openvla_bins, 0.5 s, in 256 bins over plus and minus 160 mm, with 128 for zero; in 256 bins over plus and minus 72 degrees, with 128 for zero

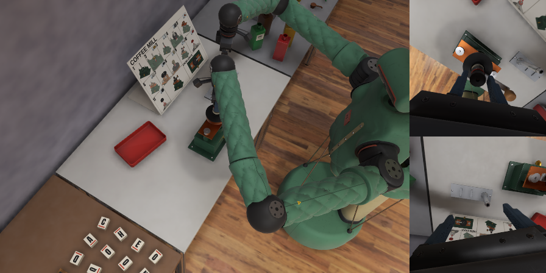R 87 -348 1531, -4 51 86, -15 85 -51, 110. L 50 -128 1402, -4 51 86, 14 -85 51, 44. Camera 1384, 4 -51 -86

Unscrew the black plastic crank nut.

128 128 128 128 128 128 255 128 128 128 126 151 167 101
